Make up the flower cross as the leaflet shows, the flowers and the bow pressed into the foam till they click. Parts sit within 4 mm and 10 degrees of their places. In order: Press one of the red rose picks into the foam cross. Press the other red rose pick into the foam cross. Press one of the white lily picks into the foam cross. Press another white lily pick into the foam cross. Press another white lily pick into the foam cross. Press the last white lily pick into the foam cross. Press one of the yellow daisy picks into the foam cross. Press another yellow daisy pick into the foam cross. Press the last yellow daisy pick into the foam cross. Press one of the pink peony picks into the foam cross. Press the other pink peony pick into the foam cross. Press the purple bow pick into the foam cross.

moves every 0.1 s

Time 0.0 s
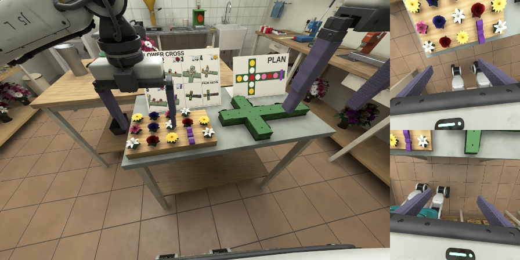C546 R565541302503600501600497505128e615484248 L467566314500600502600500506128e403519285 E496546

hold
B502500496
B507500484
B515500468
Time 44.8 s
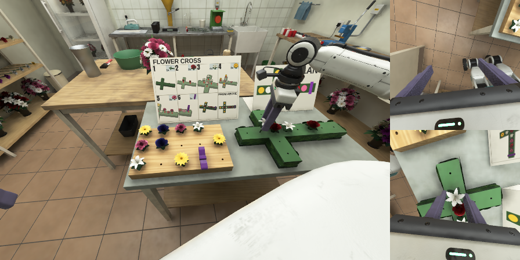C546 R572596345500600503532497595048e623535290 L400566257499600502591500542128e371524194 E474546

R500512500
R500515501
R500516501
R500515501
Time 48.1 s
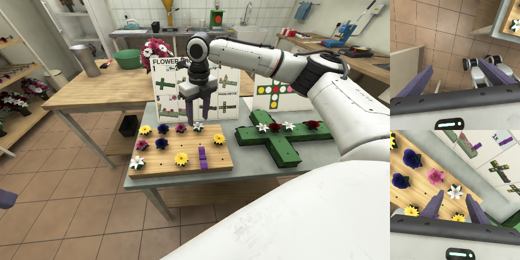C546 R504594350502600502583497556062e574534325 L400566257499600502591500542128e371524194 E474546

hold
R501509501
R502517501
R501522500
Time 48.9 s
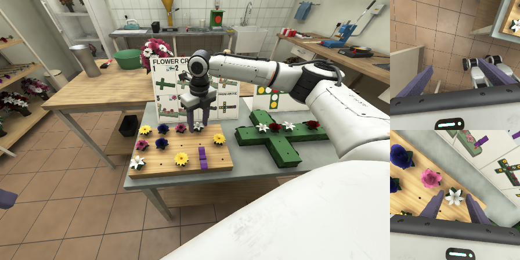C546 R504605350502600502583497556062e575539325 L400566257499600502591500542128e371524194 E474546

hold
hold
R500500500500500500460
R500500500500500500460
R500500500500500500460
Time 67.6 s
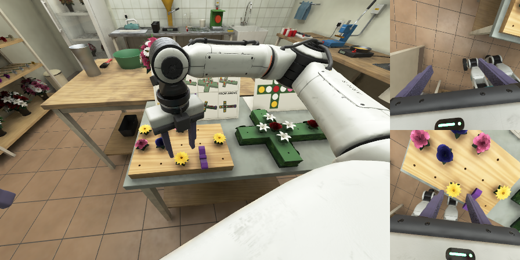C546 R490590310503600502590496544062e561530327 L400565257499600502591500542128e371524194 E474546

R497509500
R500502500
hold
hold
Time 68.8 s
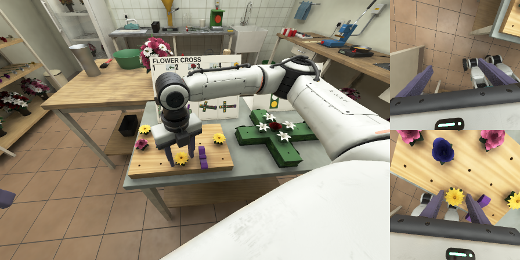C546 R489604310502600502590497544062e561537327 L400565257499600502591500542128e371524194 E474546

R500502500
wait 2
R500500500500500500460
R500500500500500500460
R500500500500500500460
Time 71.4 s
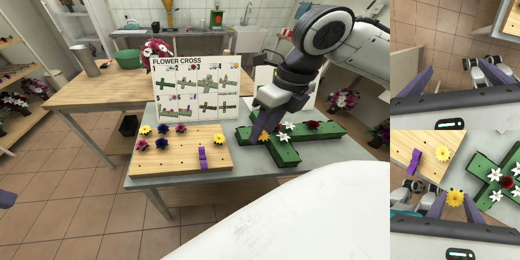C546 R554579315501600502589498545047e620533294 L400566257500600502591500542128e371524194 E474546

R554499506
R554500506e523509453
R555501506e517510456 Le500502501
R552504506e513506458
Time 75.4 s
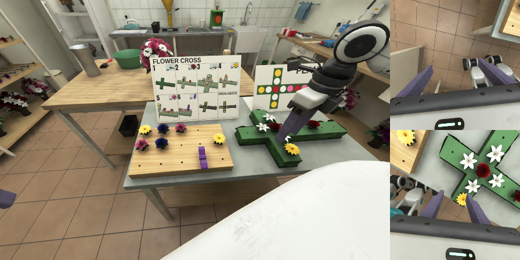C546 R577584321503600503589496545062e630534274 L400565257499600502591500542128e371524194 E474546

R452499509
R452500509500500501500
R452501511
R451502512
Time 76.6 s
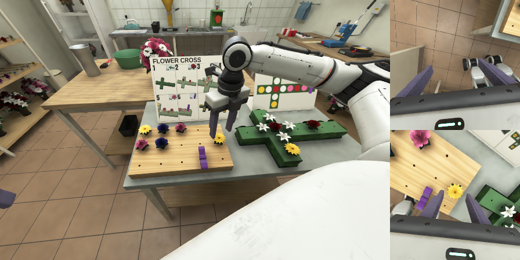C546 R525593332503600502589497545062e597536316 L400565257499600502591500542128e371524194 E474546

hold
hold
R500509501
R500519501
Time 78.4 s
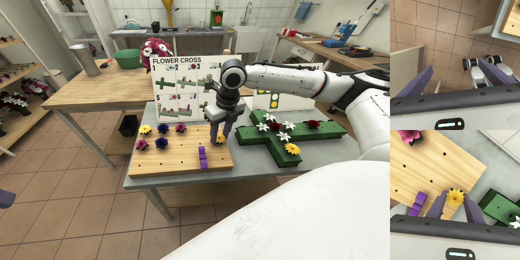C546 R525604333502600502589497545047e598540315 L400565257499600502591500542128e371524194 E474546

R500481500
R500469500
R502461502
R509459507
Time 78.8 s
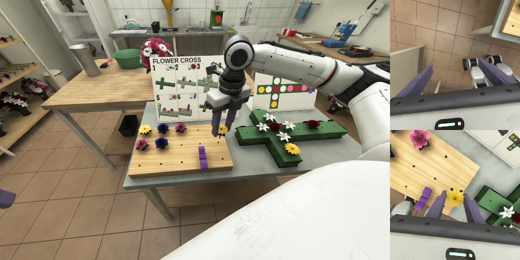C546 R526590333502600503589497545047e598536315 L400565257499600502591500542128e371524194 E474546

R520461514e509485494
R531469522
R539481527
R542491530
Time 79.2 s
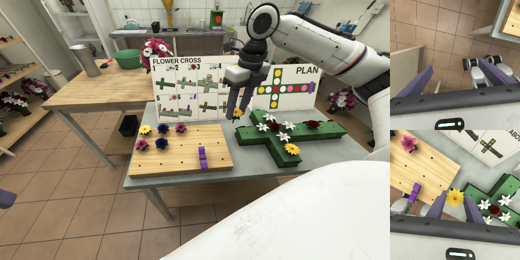C546 R540579343501600502589498545047e603532311 L400565257499600502591500542128e371524194 E474546

R543496532
R543498533
R544499534
R544500534
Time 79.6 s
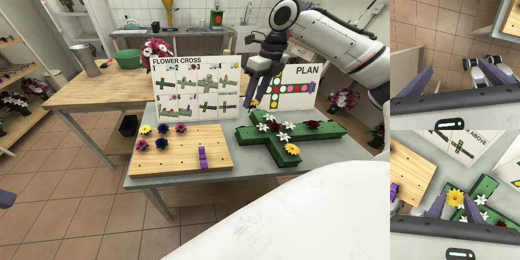C546 R559578358501600501589498545047e609533307 L400565257499600502591500542128e371524194 E474546

R543501532
R543502531
R543504531e500497499
R538514528
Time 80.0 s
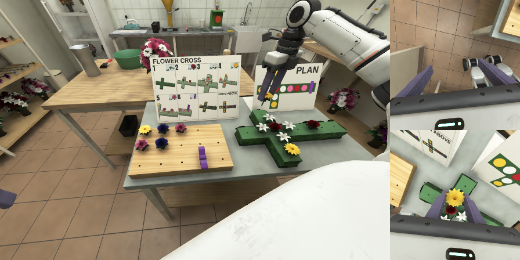C546 R578579371501600501589498545047e610533306 L400565257499600502591500542128e371524194 E474546

R528528522
R517535514
R507531507
R501521502
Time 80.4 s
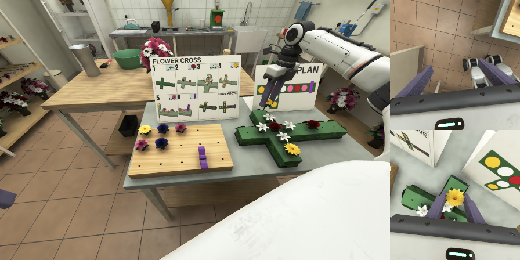C546 R584592376502600502589497545047e610535306 L400565257499600502591500542128e371524194 E474546

R500509500
R500502500
hold
hold
R498502500
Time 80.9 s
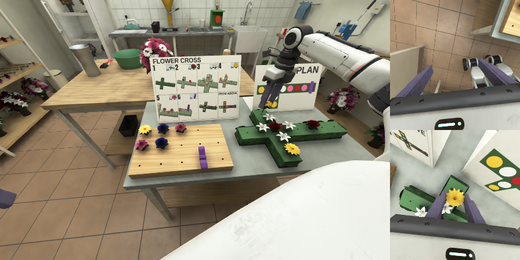C546 R584594376502600502589497545047e611536305 L400565257499600502591500542128e371524194 E474546

R498505499
R498508499
R500509500
R500512500
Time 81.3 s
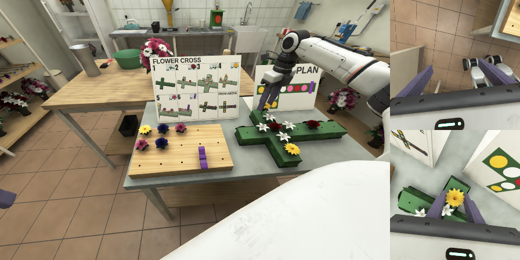C546 R584597376502600502589497545047e611537305 L400565257499600502591500542128e371524194 E474546

R500515500
R500516500
R500514500
R500509500
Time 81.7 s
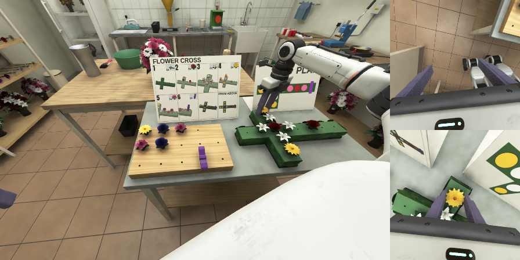C546 R584603376502600502589497545047e611538305 L400565257499600502591500542128e371524194 E474546

hold
hold
R499504500500500500515
hold
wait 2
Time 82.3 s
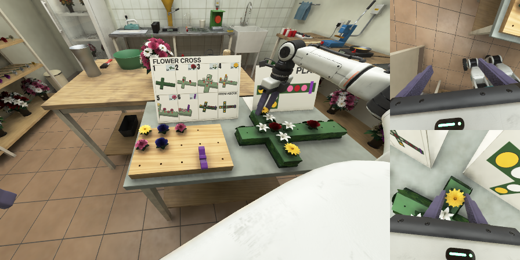C546 R584603376502600502589497545062e611538305 L400565257499600502591500542128e371524194 E474546

hold
hold
R500497500
R501487501
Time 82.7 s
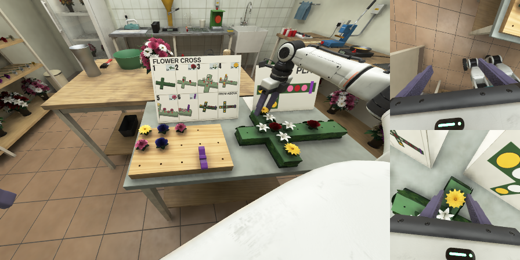C546 R584603375502600502589497545062e611538305 L400565257499600502591500542128e371524194 E474546

R500475501
R497465500500499500500
R491461498500498500500
R475468494500496500500e491490507
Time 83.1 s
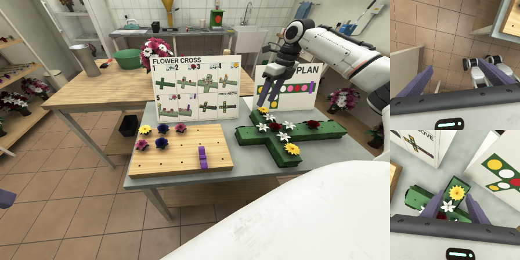C546 R581588375501600503588497547062e610535306 L400565257499600502591500542128e371524194 E474546

R459480491500494499500e489492510
R451492488499492499500e487496510
R450499487499492500500
R450501488500492501500
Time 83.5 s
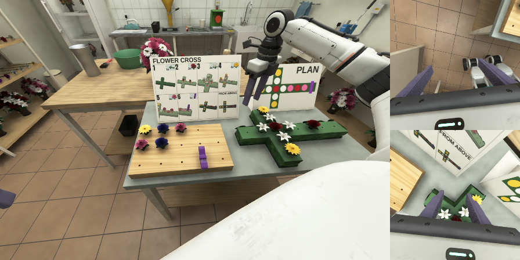C546 R560584370502600503582497557062e605533310 L400565257499600502591500542128e371524194 E474546

R449501490500492501500
R449502490499491500500
R449501489499491500500
R449500488500491501500
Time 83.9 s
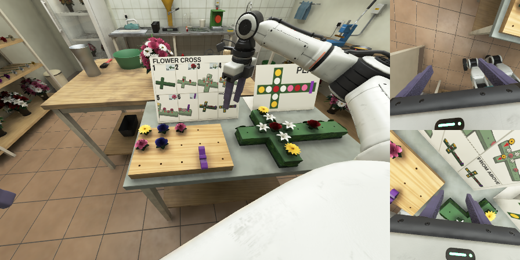C546 R537584365502600503574497567062e594533317 L400565257499600502591500542128e371524194 E474546

R448500488500491501500
R448500488500490500500e467497514
R448499489500490500500e466495512
R449499489500491501500e464497511
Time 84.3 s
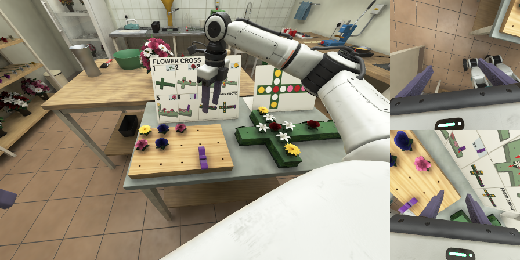C546 R514584361501600503563497577062e580533324 L400565257499600502591500542128e371524194 E474546

R450500489500491501500e463498509
R450499489500490501500
R449499488500490500500
R449499488500491500500
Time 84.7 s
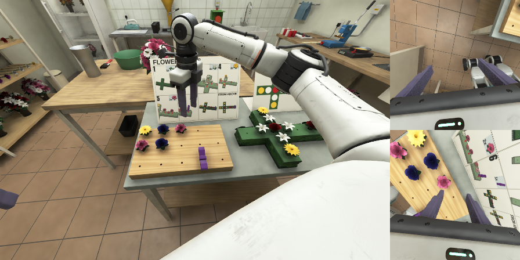C546 R491585355501600502551497586062e562533327 L400566257499600502591500542128e371524194 E474546

R449500489501492501500
R449500489501492501500
R448501488500491500500e453494492
R448502488500492500500
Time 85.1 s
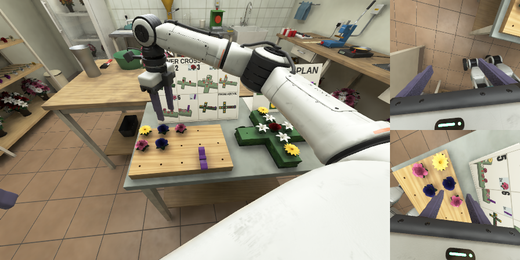C546 R468585350501600502540497592062e541531325 L400566257499600502591500542128e371524194 E474546

R449504488501493501500
R453509489501494501500
R458514491501495501500
R471518494500497501500
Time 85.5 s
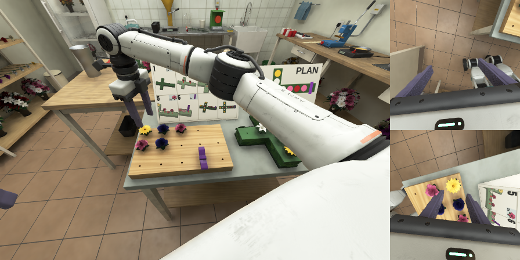C546 R449589345500600503532497595062e520531318 L400566257499600502591500542128e371524194 E474546

R485519497
R495513500
hold
hold
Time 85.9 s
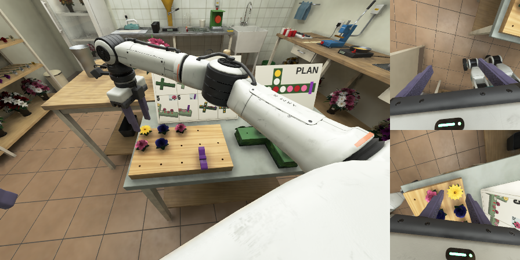C546 R447594345500600503532498595062e516533316 L400566257499600502591500542128e371524194 E474546

hold
R500508500
R501517501
R501522500
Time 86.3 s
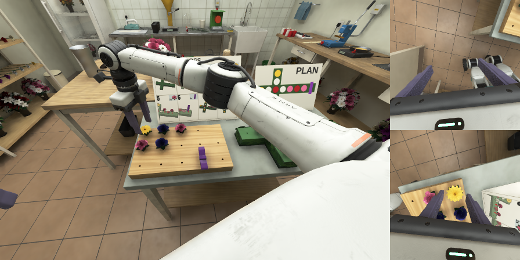C546 R447599345500600503532498595062e517535316 L400566257499600502591500542128e371524194 E474546

R500521500
R500516499
R500510500
R500505501
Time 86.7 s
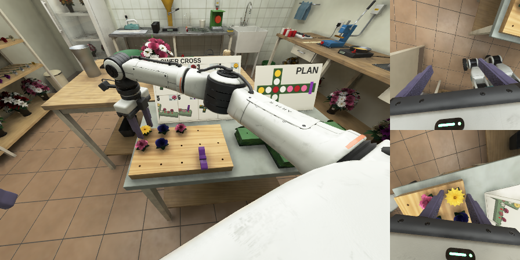C546 R447605345500600503532498595062e517539316 L400566257499600502591500542128e371524194 E474546

R500502500
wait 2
R500500500500500500460
R500500500500500500460
R500500500500500500460
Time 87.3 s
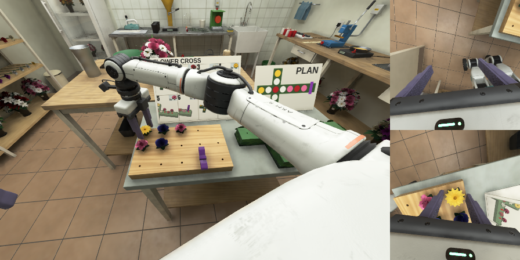C546 R447605345500600503532498595062e517540316 L400566257499600502591500542128e371524194 E474546

hold
R500500500500500500460
R500500500500500500490
R500498500500500500490
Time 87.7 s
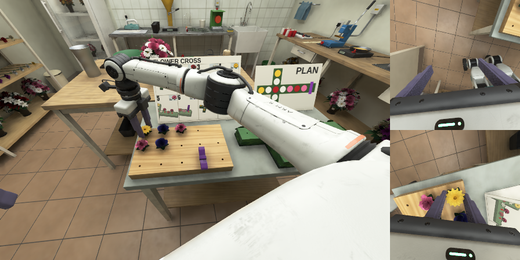C546 R447605345500600503532498595048e517540316 L400566257499600502591500542128e371524194 E474546

R500487501500500500490
R500474501e499483500 Le500501500
R502462500e500476500
R507455500
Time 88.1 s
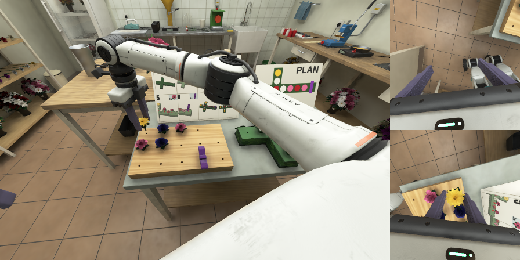C546 R447591345499600503532497595048e517532316 L400565257499600502591500542128e371523194 E474546

R519456500
R533462500
R545476500
R552489500
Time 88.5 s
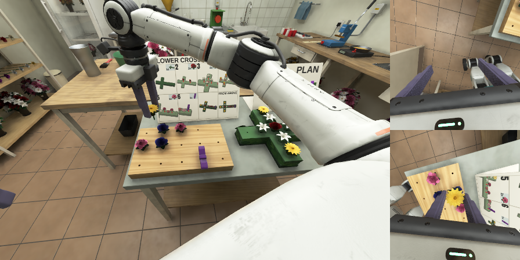C546 R463577345499600504532497595048e531526322 L400565257499600502591500542128e371524194 E474546

R556496500e557497514
R558499499e559493509
R557501499e556498505
R555502499e552503501
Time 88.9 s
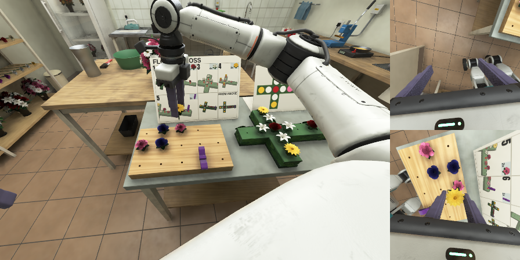C546 R487577345499600504532497595048e557526327 L400566257499600502591500542128e371524194 E474546

R555502499
R555502499
R556502499
R556501500
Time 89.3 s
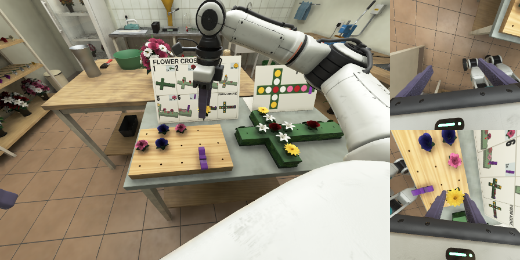C546 R512578345499600503532497595048e579529323 L400566257500600502591500542128e371524194 E474546

R555500500
R555500499
R554500499
R553500499
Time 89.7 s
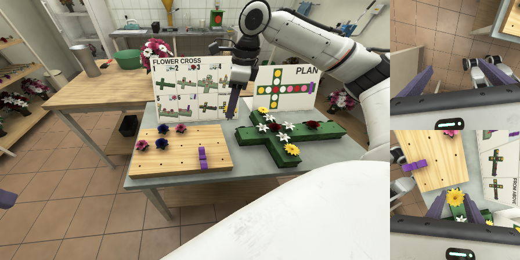C546 R535578344499600503532497595048e599531314 L400566257500600502591500542128e371524194 E474546

R553501499
R551503499
R540506499500500499500
R526508500
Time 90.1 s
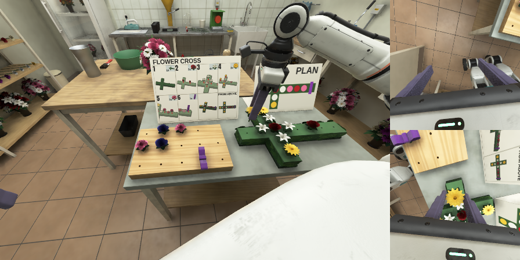C546 R555580344499600503532497595048e613533302 L400566257499600502591500542128e371524194 E474546

R512506500
hold
hold
hold
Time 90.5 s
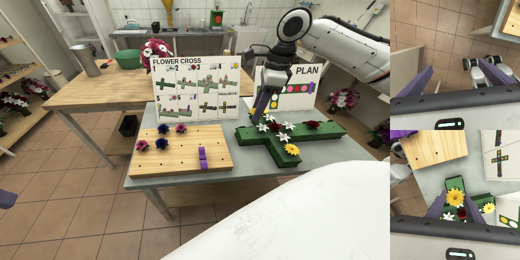C546 R557581344500600503532497595048e615534300 L400566257499600502591500542128e371524194 E474546

R500508501
R500516501
R500520500
R500520500
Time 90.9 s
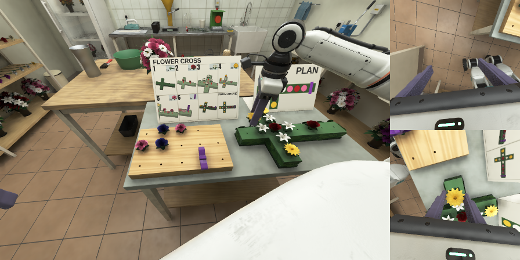C546 R557588344500600503532497595048e616535299 L400566257499600502591500542128e371524194 E474546

R500519500
R501517500
R501511500
hold
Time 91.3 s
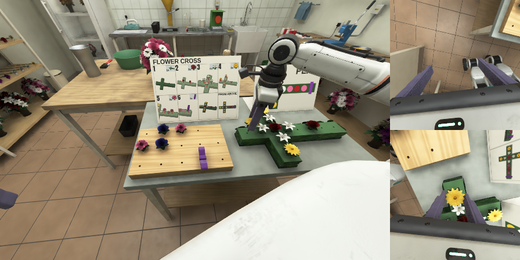C546 R557594344500600503532497595048e617536298 L400566257499600502591500542128e371524194 E474546

hold
hold
R499502499
R499505499
R500507499
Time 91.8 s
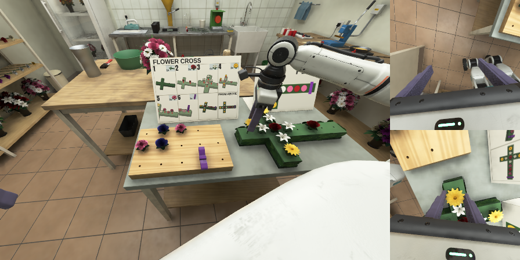C546 R557595344500600503532497595048e617536298 L400566257499600502591500542128e371524194 E474546

R500509499
R500512500
R500515500
R500516500
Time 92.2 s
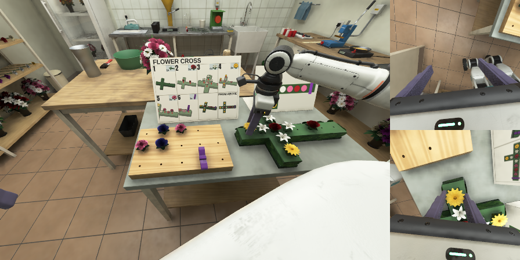C546 R557601344500600503532497595048e617537298 L400566257499600502591500542128e371524194 E474546

R500515500
R499509500
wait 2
R499505499500500500515
R499505499500500500514
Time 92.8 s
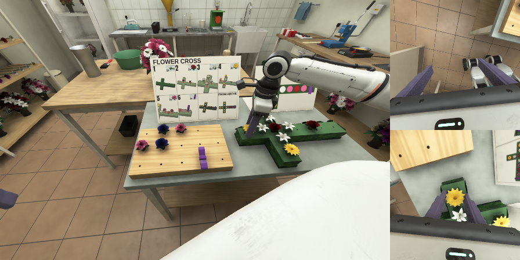C546 R557603344500600503532497595048e618537298 L400566257499600502591500542128e371524194 E474546

hold
hold
hold
hold
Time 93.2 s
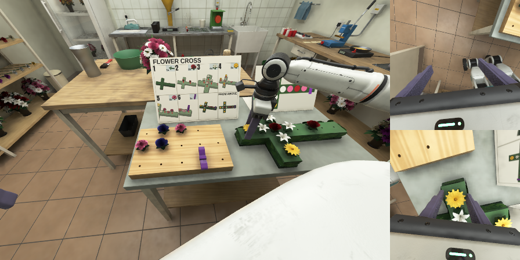C546 R557604344500600503532497595062e617538298 L400566257499600502591500542128e371524194 E474546

R500496500
R500485501
R500473500
R496463499
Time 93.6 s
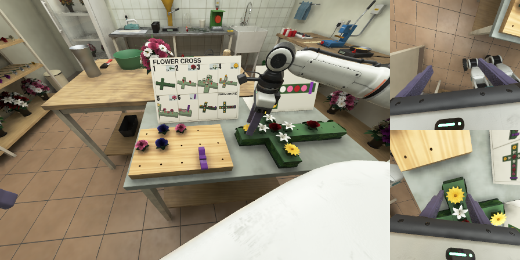C546 R557596344500600503532497595062e617537298 L400566257499600502591500542128e371524194 E474546

R490459499e491491510 Le500501500
R474469497e482490519
R457482494
R448492492
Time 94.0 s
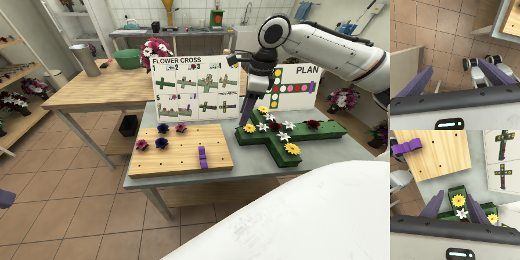C546 R543583342500600503532497595062e610533306 L400565257499600502591500542128e371524194 E474546

R446498492
R446501491
R446501490
R446500490e456495522
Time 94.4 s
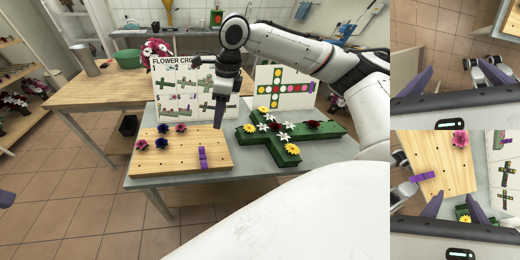C546 R519583338500600503532497595062e593532318 L400565257499600502591500542128e371524194 E474546

R446500491e454493519
R446500491e452495516
R446500491e452496512
R447500491
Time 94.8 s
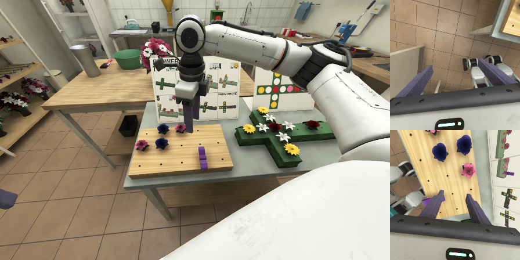C546 R495583334501600503532497595062e571529325 L400565257499600502591500542128e371524194 E474546

R448499490
R447499490
R445501490
R445503490
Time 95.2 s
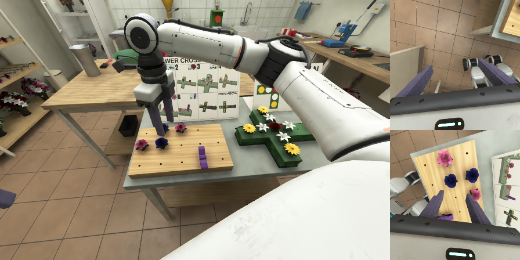C546 R471583330501600503532497595062e548528326 L400565257499600502591500542128e371524194 E474546

R446505490e449497490
R449510491e452499487
R454516493e458503485
R469522496e473510490
